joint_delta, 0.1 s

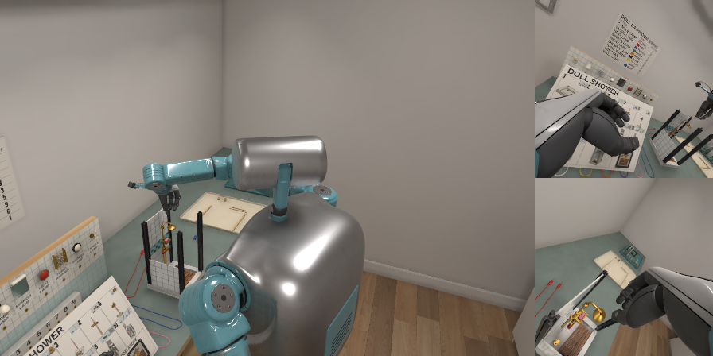R joints 96 10 -96 62 61 -107 121, 588 -165 353, 4 -4 -100, 30 -95 4, 12, tips 15 33 125, 21 60 125, 4 61 126. L joints -41 12 42 125 108 -57 4, 268 316 281, 36 -90 -26, -93 -38 0, 31, tips 15 -23 125, 21 -70 125, 4 -70 125. Torso joints 425. Base. Camera -350 675 1125, 47 -75 -46, -83 -55 6

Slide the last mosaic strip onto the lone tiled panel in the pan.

R500500500499500501499501t500500500i500500500m500500500 L500500499501499501501499t500500500m500500500 B510461508
